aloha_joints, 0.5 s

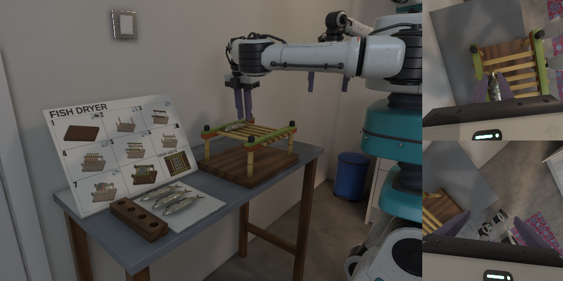R joints 102 66 -77 125 -72 106 -68, 340 -273 263, 0 0 -100, -77 -64 0, 128. L joints 90 13 -84 65 94 -88 -46, 550 18 171, -2 -18 -98, -99 15 -1, 28. Torso joints 375. Base. Camera 6 910 412, 59 -74 -31, -78 -62 0
[1.563, 0.219, -1.463, 1.137, 1.646, -1.533, -0.807, 0.22, 1.772, 1.158, -1.343, 2.188, -1.257, 1.851, -1.183, 1.00, 0.375, 0.000, 0.000, 0.000]

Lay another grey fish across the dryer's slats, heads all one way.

[1.548, 0.554, -1.457, 1.418, 1.671, -1.545, -0.839, 0.25, 1.772, 1.158, -1.343, 2.189, -1.257, 1.851, -1.183, 1.00, 0.375, 0.000, 0.000, 0.000]
